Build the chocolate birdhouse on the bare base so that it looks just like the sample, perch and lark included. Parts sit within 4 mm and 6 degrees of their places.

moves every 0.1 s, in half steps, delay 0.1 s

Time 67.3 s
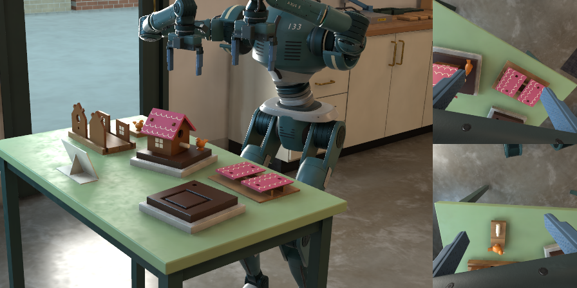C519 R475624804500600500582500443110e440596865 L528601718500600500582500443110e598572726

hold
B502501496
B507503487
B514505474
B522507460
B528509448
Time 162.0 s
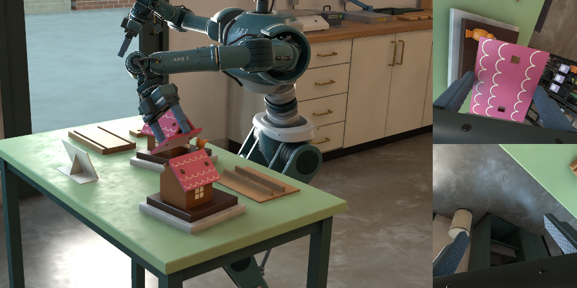C519 R416616843458591499503500400110e465593908 L477633635549574454553433448086e523583669

L502532468493500497500
L504524482
L504514491
L504506495
hold
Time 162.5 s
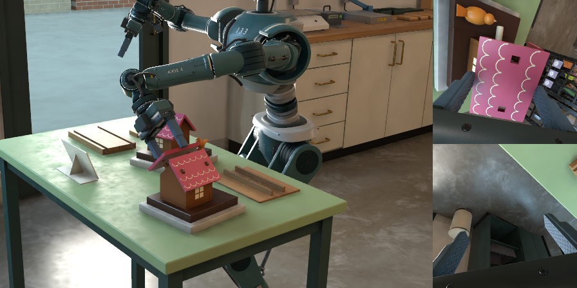C519 R416616843458591499503500400110e465593908 L478639629551571451551429451086e522585669

hold
hold
L501504498
L503506497500502500500
L505508494
L507508494
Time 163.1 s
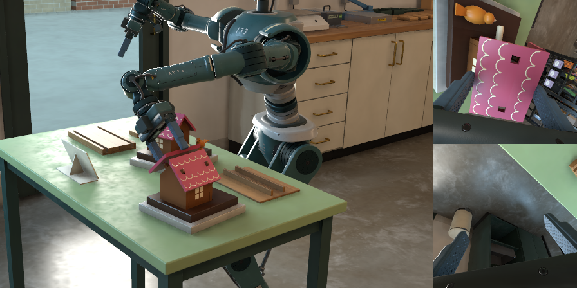C519 R416616843458591499503500400110e465593908 L478641628551571451551430451086e523586669

L507508494
L506508496
hold
hold
hold
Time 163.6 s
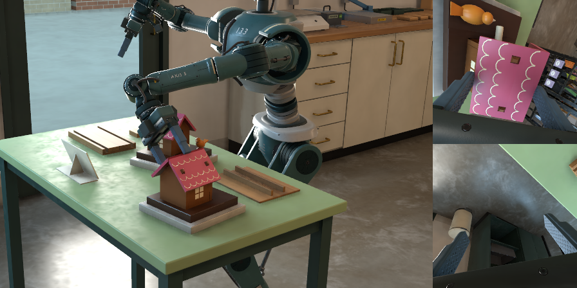C519 R416616843458591499503500400110e465593908 L480642627551571451551430451086e524586668

L498500499500500500514
L498500499500500500511
L500500500
hold
L496492505
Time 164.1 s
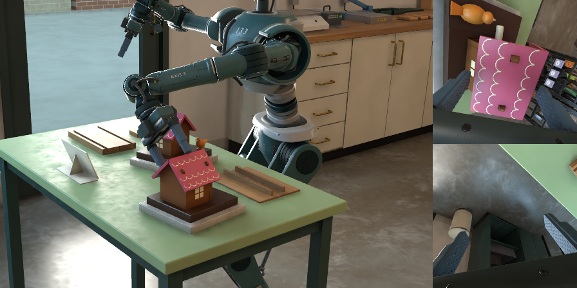C519 R416616843458591499503500400110e465593908 L479642627551571451551430451097e523586668

L484478515
L474462532
L468446549
L467438566
L470438583e476462518
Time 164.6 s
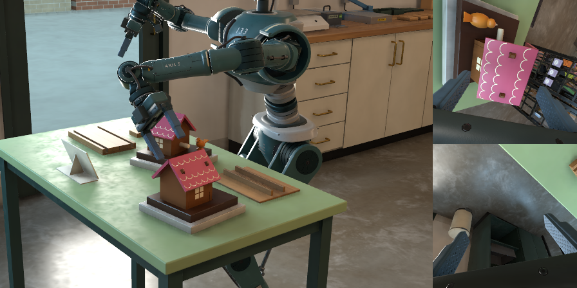C519 R416616843458591499503500400110e465593908 L473632637550571451551430451097e520582671

L476448590e476446524
L482454591e478436529
L488464578e479442530
L492474560e486456525
L497484540e488474516
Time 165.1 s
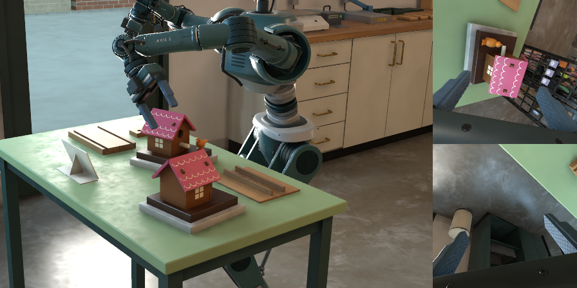C519 R416616843458591499503500400110e465594908 L469621658550571451551429451097e515569677

L498490523e493484510
L499496511
hold
hold
L500500500
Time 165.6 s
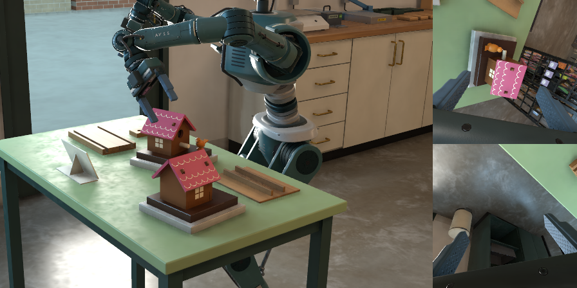C519 R416616843458591499503500400110e465594908 L469619661551571451551429451097e514567679

hold
hold
hold
hold
hold
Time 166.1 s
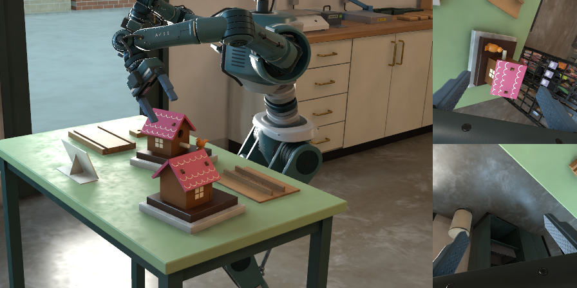C519 R416616843458591499503500400110e465594908 L469619661551571451551430451097e514567679

done
